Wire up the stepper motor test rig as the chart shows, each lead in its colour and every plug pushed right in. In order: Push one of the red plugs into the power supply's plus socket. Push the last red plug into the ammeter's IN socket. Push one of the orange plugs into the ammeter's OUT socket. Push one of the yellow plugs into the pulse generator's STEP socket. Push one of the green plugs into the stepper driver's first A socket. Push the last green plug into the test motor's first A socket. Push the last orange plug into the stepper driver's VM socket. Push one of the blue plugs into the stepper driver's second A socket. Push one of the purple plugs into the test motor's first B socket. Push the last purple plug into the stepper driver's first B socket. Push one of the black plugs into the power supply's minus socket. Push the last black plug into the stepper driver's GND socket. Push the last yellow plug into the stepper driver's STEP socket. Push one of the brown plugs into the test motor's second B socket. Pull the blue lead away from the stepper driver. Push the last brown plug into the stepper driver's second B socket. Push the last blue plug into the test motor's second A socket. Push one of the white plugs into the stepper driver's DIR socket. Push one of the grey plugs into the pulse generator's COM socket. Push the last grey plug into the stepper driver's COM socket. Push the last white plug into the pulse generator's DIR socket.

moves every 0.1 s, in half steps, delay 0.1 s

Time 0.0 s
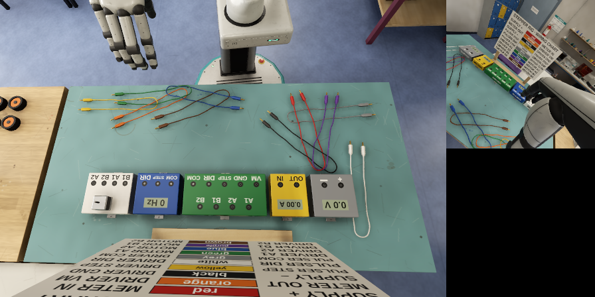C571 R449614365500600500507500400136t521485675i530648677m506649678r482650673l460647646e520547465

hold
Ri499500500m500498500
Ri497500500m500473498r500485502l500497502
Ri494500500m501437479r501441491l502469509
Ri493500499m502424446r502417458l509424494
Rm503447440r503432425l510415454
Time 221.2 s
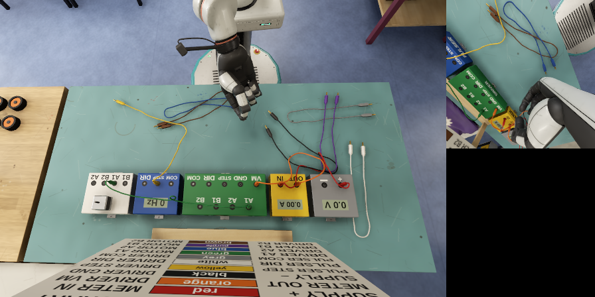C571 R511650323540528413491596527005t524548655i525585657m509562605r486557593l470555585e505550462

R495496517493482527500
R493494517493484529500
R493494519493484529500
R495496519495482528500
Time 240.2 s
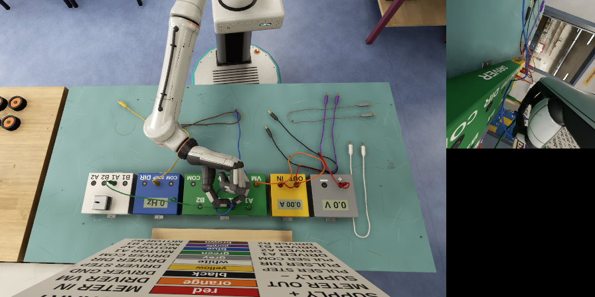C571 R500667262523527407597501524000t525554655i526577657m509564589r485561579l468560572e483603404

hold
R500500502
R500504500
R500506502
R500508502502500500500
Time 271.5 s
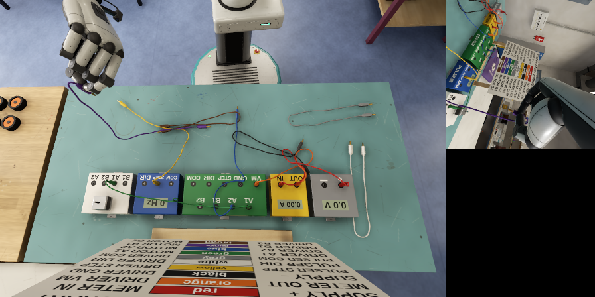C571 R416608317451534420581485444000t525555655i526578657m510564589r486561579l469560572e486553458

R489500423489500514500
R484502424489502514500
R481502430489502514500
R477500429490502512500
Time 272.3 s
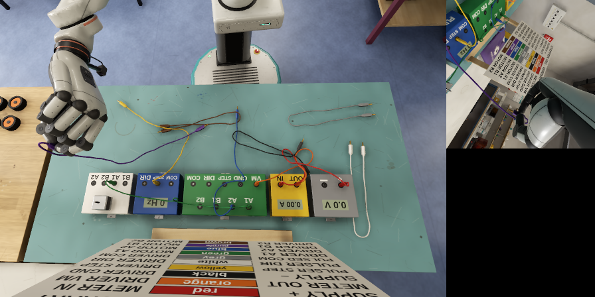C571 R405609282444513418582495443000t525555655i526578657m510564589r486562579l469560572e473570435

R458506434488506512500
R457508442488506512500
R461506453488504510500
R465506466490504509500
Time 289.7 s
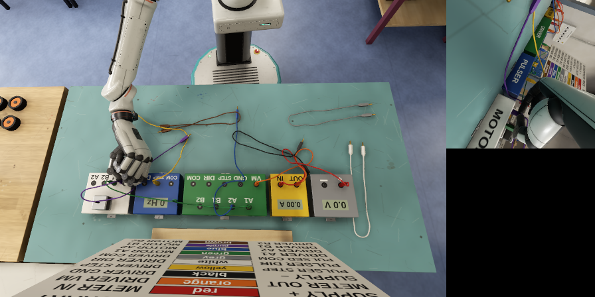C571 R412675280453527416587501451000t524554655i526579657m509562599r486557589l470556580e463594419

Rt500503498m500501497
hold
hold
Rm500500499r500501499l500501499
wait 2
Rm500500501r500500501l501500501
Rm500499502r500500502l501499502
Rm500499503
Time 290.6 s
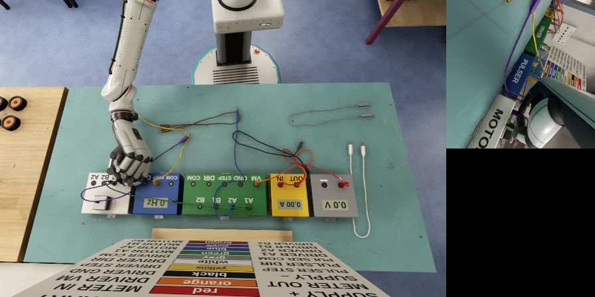C571 R412675280453527416587501451000t523554654i526579657m509563596r486558586l470557578e462594419

R502500500m500500503r500500502l500499502
R502502500
R502506502
R500506502
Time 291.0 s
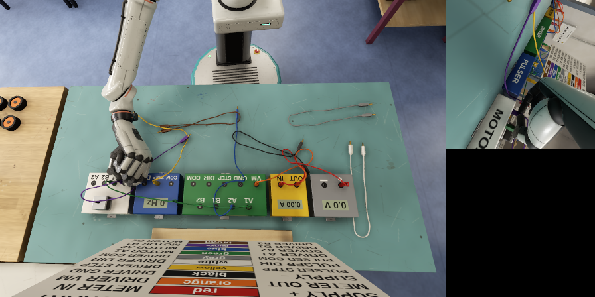C571 R412676280453527416587501451000t523554654i526579657m509562599r486558588l470556580e462594419

R500506502
R500504502t501505498i501496498
R500504502
Rt501506498i501494498m500500499r500500499l500500499
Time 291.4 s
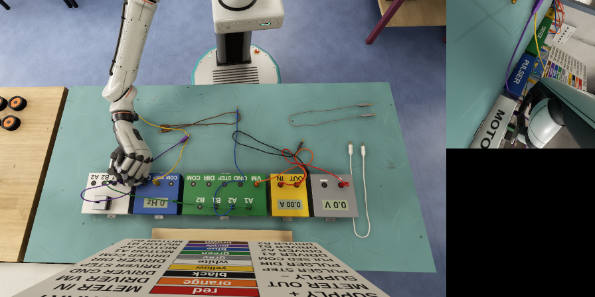C571 R412677280453527416587501451000t522554654i526579657m509562599r486558588l470556580e462594419

hold
Rt501507497i501493497m500500498r500500498l501501498
hold
Rt502508496i502492496m500500498r499501498
hold
Rt501507497i501493497r500500499l500500499
R500500502t500502499i500498499m500500501l500500499
R500496502t499499500i499501500r501500501l500500501
R500490502t500498500r500500501l500500501
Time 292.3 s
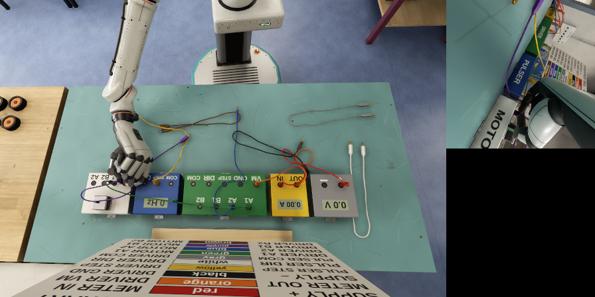C571 R412677280453527416587501451000t522554654i526579657m509562596r486559585l470557577e462594419

R500488502t500497500i499502500
R500484500t500497500i500503500
R500486500l501500500
R502488500t500499500
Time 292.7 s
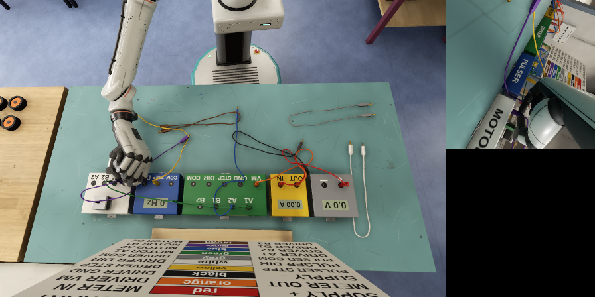C571 R412674280453527416587501451000t522551654i526582657m509562597r486559586l469557578e463593419

R502492502t500501500
Rt501500500m500500503r500500503l500499502
Rt502500501
Rt503503501i500497500m500500508r500499507l500499506
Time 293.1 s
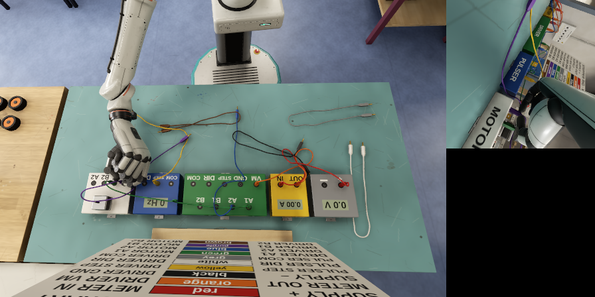C571 R412673280453527416587501451000t522551654i526583657m509562599r486558588l470557579e463593419

Rt502505501i500495500
Rt501505500i500495500
Rt500500499i500500499
Rt500501498i500497498m499500499r500500499
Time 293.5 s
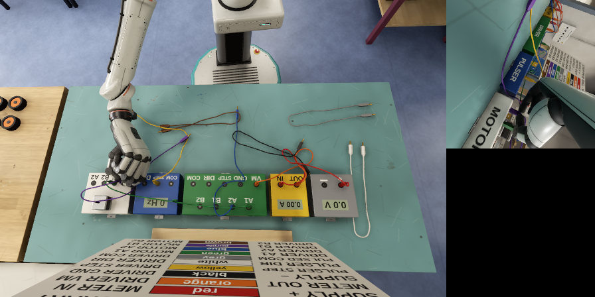C571 R412673280453527416587501451000t524554655i526580658m509562605r486557594l470556584e463593419

Rt501503497i501496497m500500496r500500496l501500497
Rm500499495
Rt500503499m500500495r500500496l501500496
Ri500497499m500500495r500500496l500500496
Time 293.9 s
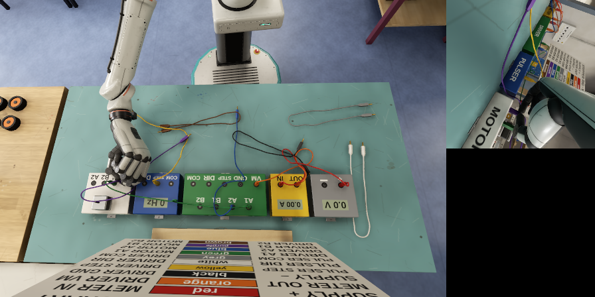C571 R412673280453527416587501451000t525555654i526579656m509561600r486557590l470556581e463593419

Rt500504499i500496499m500500496r500500496
Rt501504498i501495498m500500496r500501496l500501497
Rt501505498m500500496r499501496l501501497
Ri501495498m500500496r499501496l501501497
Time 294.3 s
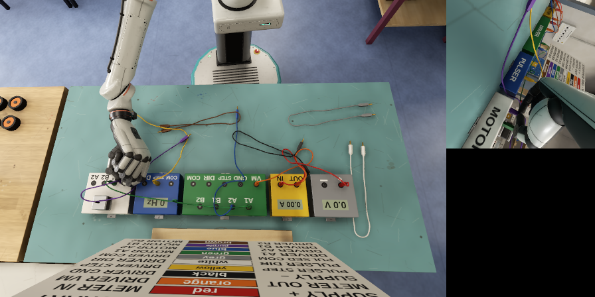C571 R412673280453527416587501451000t525555654i526579656m509562595r486558585l470557577e463593419

Rm500500496r500501496l500501497
Rm500501497r500501497l500501497
Rm500501498r500502498l500501498
Rm500502498r499502498l500501499
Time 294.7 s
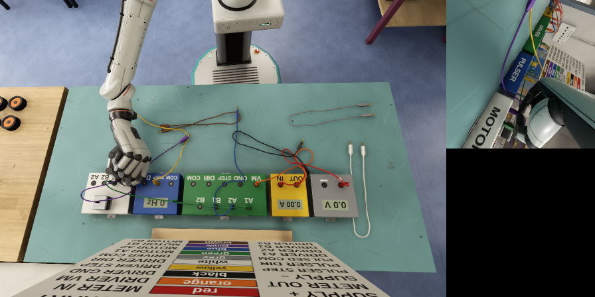C571 R412673280453527416587501451000t524555654i526579656m509564590r486560580l469559573e463593419

Rt501507497i501493497m500501499r499502499
Rt501510495i501491495m500500501r500501501l500500501
Rt502511495i502490495m500499503r500500502l501499502
R502500502r500499502
R504504503t502512494i502489495m500500502
R504506501t502513493i502488494
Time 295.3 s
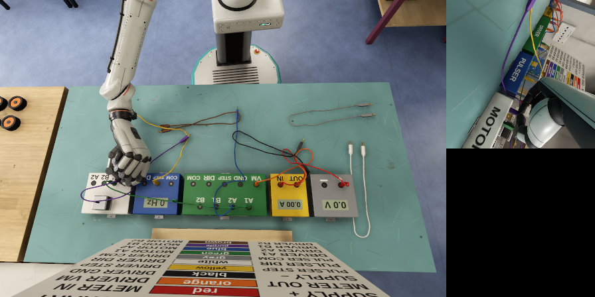C571 R412673280453527416587501451000t524555655i526578656m509563592r486560582l469558574e463593419

R504506501
R504508503
R504510503t503515492i503487493
R502510502
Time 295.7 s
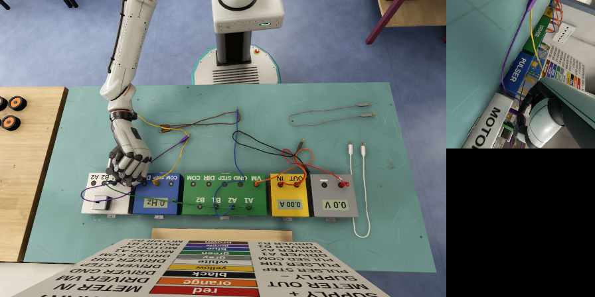C571 R412674280453526416587501451000t524555655i526578656m509563593r486559582l469558575e463593419

R502510502t503516491i503486492m500500499r500501499l500501499
hold
Rt503517491i502484492m500501498
hold
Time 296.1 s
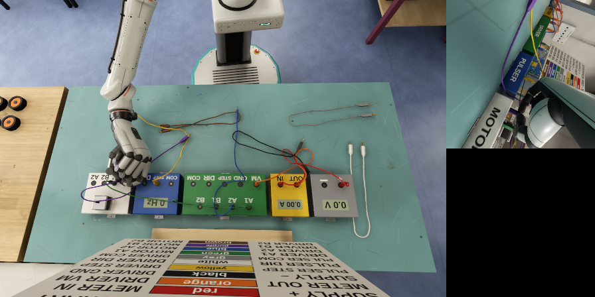C571 R412673280453526416587501451000t525555655i529578657m509563591r486560581l469559574e463593419

Rt503518490i501483491r499501498l501500499
Rt504519489i499482488m500500499
hold
R502504502
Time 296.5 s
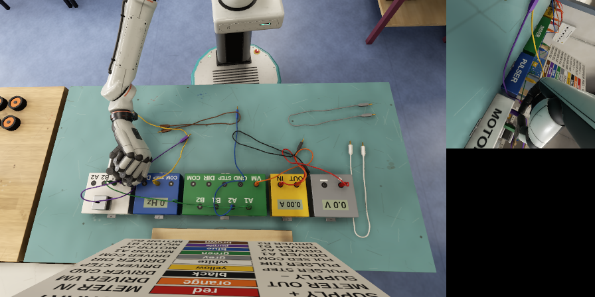C571 R412675280453527416587501451000t521555655i526578656m509564590r485561580l469559573e463593419

Rt505518491i503484491m500500499l500501499
R502502502t505514493i503488493r500501499
R501500504t504511495i501490495
R501502504t502509496i497491495
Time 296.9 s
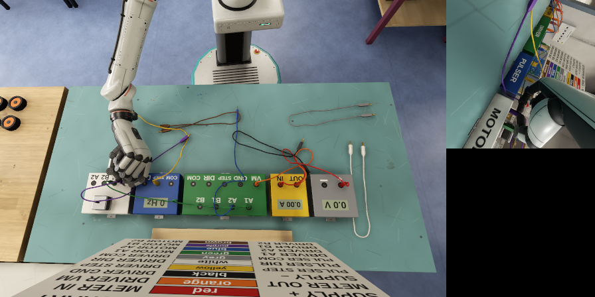C571 R412674280453527416587501451000t522555655i528578657m509564589r485561579l468560572e463593419

R502498502t504508496i499493496
R502494500t504507497i500494497
R500492500t503505497i500495498
R500492500t503504498i500497499m500500502r500499501l501499502
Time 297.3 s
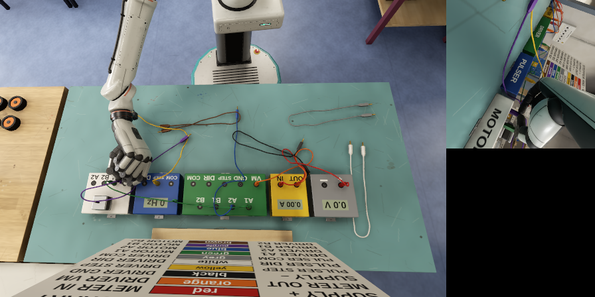C571 R412674280453527416587501451000t523555655i526578657m509564589r485562579l468560572e463593419

R500490500m500499504r500498503l501498503
Rm500499505r500498504l501498504
Rm500499504r500499504l501499503
hold
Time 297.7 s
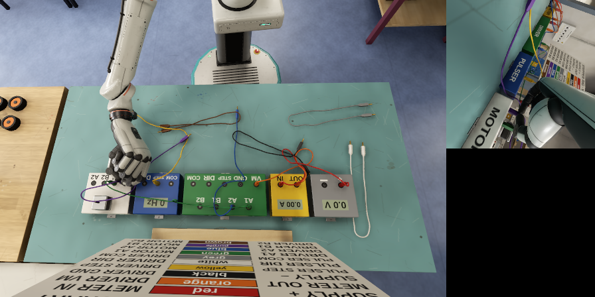C571 R412673280453527416587501451000t524555655i526578657m509562594r486559584l469558576e463593419

hold
R502498502t500502499i500499499
Rt499500500i500499500m500500499r500500499l500500499
Rt500499500i500501500
Rt500498500i500502500
R503498507t500497500i499503500
R508496513t500496500i499503500
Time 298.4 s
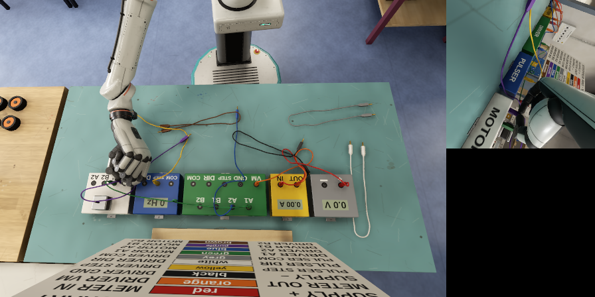C571 R412673280453527416587501451000t524553655i526580657m509562594r486559584l469558576e463592420

R511492520t500496500i499504500m500500503r500499503l500500502
R514490525m500500507r500497505
R517486531t500499499i500502500m499500507r500497505l500500502
R520476536m499500507r500498504l501500502
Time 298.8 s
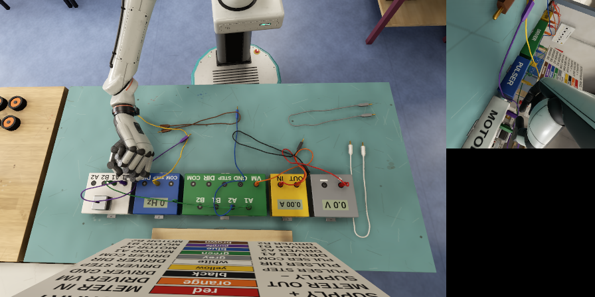C571 R415672286453527416587501451003t524549655i525584657m509562600r486556588l469558578e465587422

R520470536m500500503r500500503l501500502
R517468533m500500503r500500503l500500502
R514472527m500500502r500501502l500500502
R511476518r500501502l500500502
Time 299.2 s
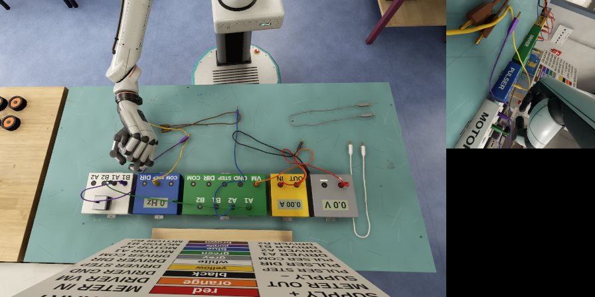C571 R419665292453526416587501451003t524549654i526584657m509561604r486556592l469557580e468579428

R507486509r500501502l500500502
R501494504
Rl501499501
Rl501499501
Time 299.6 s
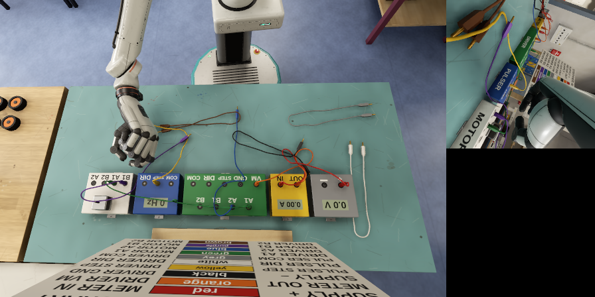C571 R419664293453527416587501451003t524549654i526584657m509561605r486557594l469557583e468577429

R501496504t500499500i499501500l501499501
R505492509501500496500l500499501
R510486514503498492500i500501500m500500501l500499501
R513480520504498488500l501499501
R516478525505498483500l501500501
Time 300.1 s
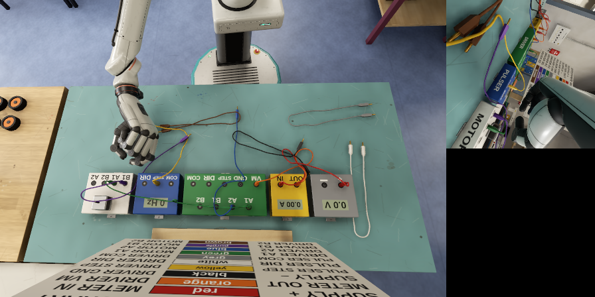C571 R421662295455530416588499452004t524548654i525585657m509561605r486557594l469555584e469575431

R520480528508496479500
R520484528510496479500
R520488526512496478500
R519488521512496478500
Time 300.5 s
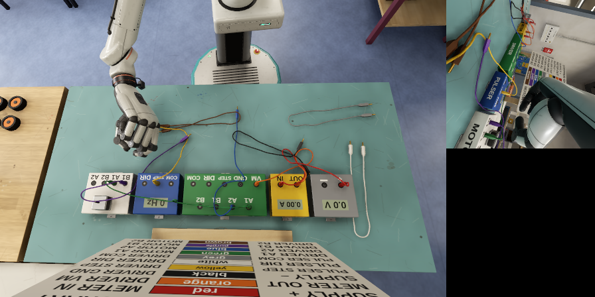C571 R425660301462541417588488453004t524548654i525586657m509561605r486557594l470556585e471571435

R517490519512496478500
R517494519512496480500
R519494519512496480500
R521496518514496480500
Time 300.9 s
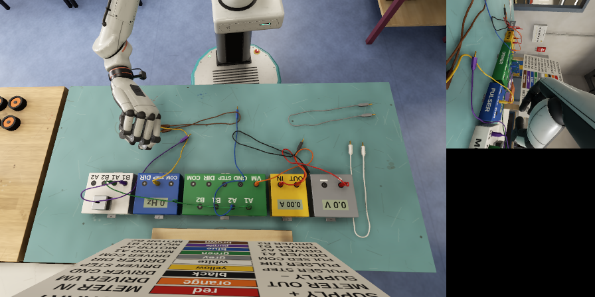C571 R429659306472554421586478454004t524548654i525586657m509561605r486557594l470556585e471569437

R520498515515496480500
R520500515515498480500
R516500515515498480500
R516500515517498481500
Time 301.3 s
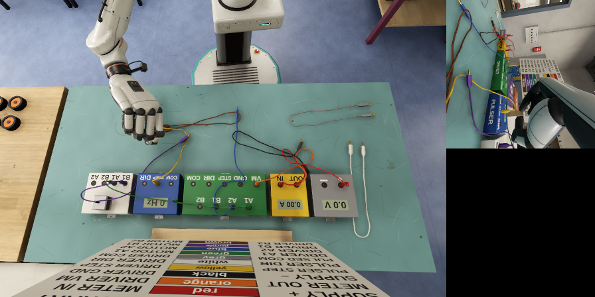C571 R434660309483566427583470453004t524548654i525586657m509561605r486557594l470556585e471569437

R516502513517498483500
R518502511517498483500
R518504511519498483500
R517506509521500485500
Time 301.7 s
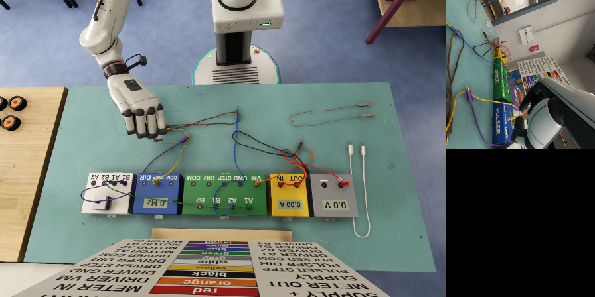C571 R439662312494577437579465450004t524548654i525586657m509561605r486557594l470556585e470570436

R517506509521500485500
R518506511521500485500
R518508511520502487500
R521508510522502488500
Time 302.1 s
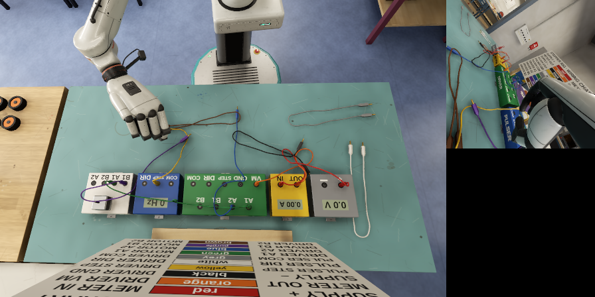C571 R443664315503587450575465444004t524548654i525586657m509561605r486557594l470556585e470572435

R519510509522502488500
R514510511522502490500
R516510511524504490500
R519512509524504490500
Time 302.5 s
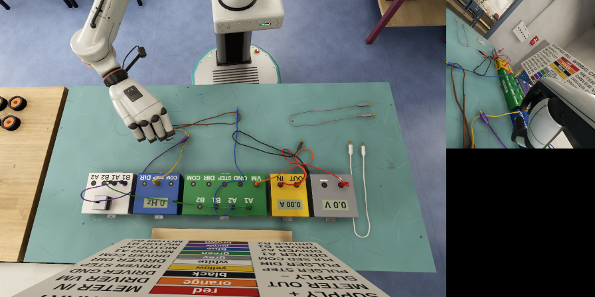C571 R447667318511594466571469436004t524548654i525586657m509561605r486557594l470556585e470574432

R517514507524504490500
R515516509526504492500
R513518506525506494500
R513520504525508494500
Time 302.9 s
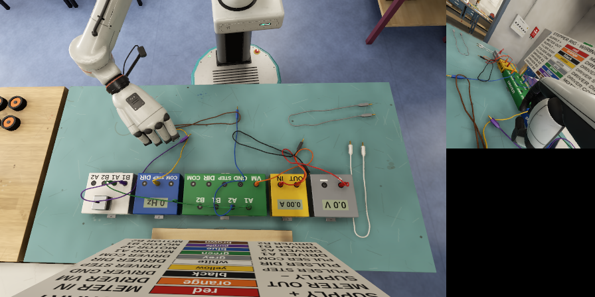C571 R450672320516598485566478429004t524548654i525586657m509561605r486557594l470556585e469578428

R515524505525508494500
R517528505527508494500
R517534505527508496500
R516536503525508498500
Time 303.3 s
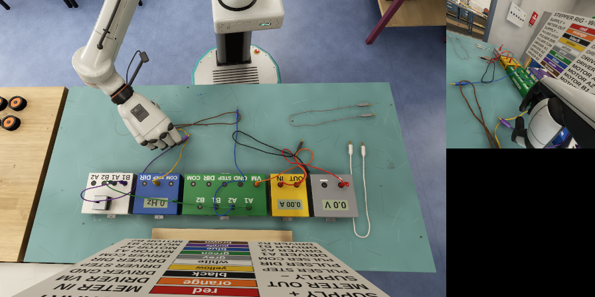C571 R454678322521598504561491421004t524548654i525586657m509561605r486557594l470556585e469583423

R512538502518506499500
R508538503511502498500
R503534505507500497500
R500524502
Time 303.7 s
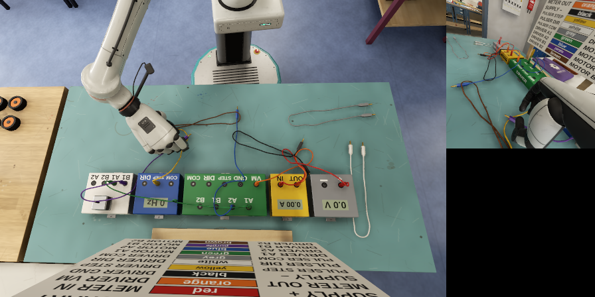C571 R456687323523596517558500419004t524548654i525586657m509561605r486557594l470556585e468589418

R500512502
hold
hold
hold
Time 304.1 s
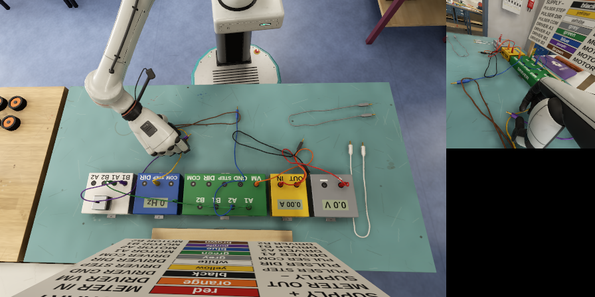C571 R456690323524596517558500419004t524548654i525586657m509561605r486557594l470556585e468590418

R502502500
R502504500
R502508500
R502512502
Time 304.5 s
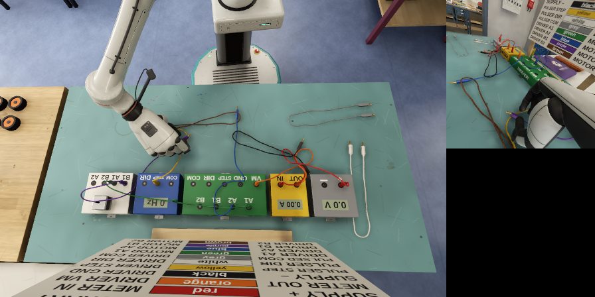C571 R456690323523596517558500419004t524548654i525586657m509561605r486557594l470556585e468591418

R504514503
R504512501
R502508498
R502506500
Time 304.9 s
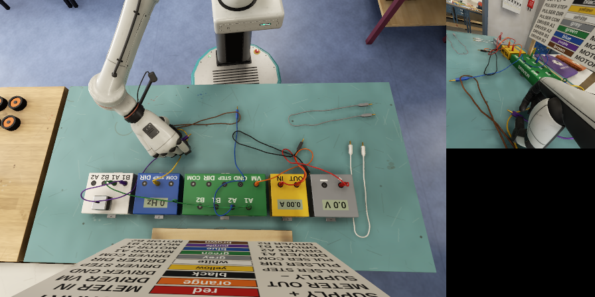C571 R456694323524596517558500419004t524548654i525586657m509561605r486557594l470556585e467592417

hold
hold
hold
Rt500505500i500495500
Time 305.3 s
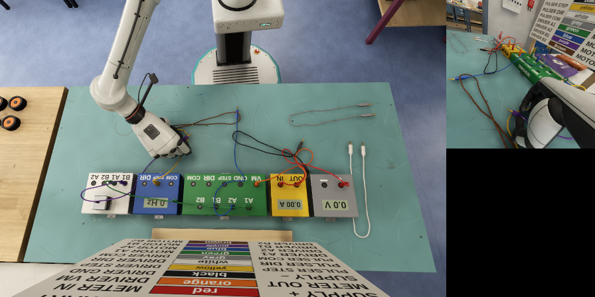C571 R456694323524596517558500419004t524548654i525586657m509561605r486557594l470556585e467592417

hold
Ri500494499
Rt501503500i501494499
Ri501495500
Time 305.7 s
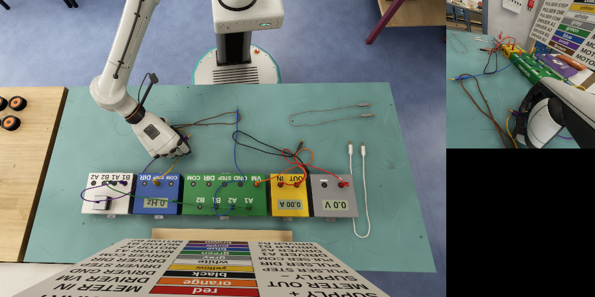C571 R456694323523596517558500419000t524553654i526580657m509561605r486557594l470556585e467592417

Rt500498500i500499500
Rt500502498i500497498m500501499r500500498l500500499
Rt500505498i500495498m500500495r500500496l500500496
Ri501496498r500500496l501500496
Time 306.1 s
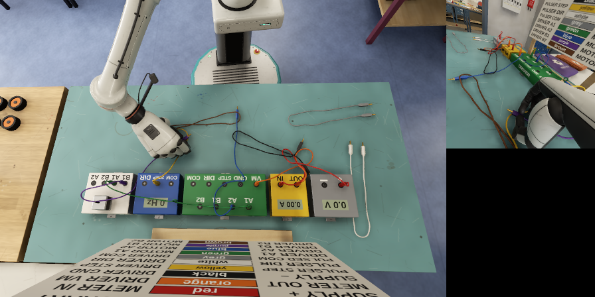C571 R456694323523596517558500419000t524552654i526578657m509562604r486557593l470556584e467592417

Rm500500495r500500496l501501496
Ri501496498m500500495r500500496l501501496
Rr500500496
Rm500500496r500501496l500501497
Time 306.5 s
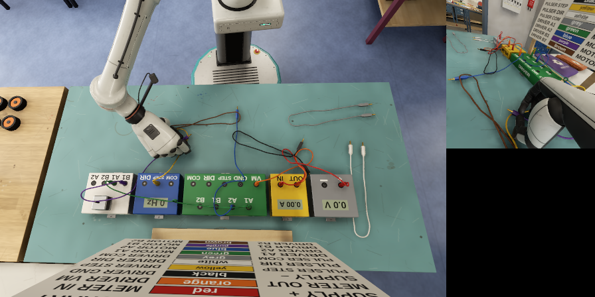C571 R456694323523596517558500419000t524553655i526578657m509562597r486557587l470557578e467592417

Rm500500496r500501496l500501497
hold
Rm500501497r499501498l500501498
hold
